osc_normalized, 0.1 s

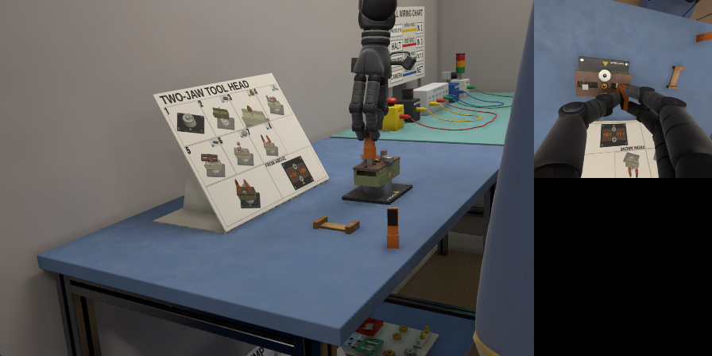R 767 -247 1009, -7 16 -98, -46 87 18, 5, tips 0 -14 176, 15 13 177, -15 13 178. Camera -172 577 1233, 83 -50 -25, -53 -85 -7

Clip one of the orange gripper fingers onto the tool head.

[-0.003, 0.000, -0.003, 0.000, 0.000, 0.000, 1.00, 0.000, 0.000, 0.000, 0.000, 0.000, 0.000, 0.000, 0.000, 0.000]
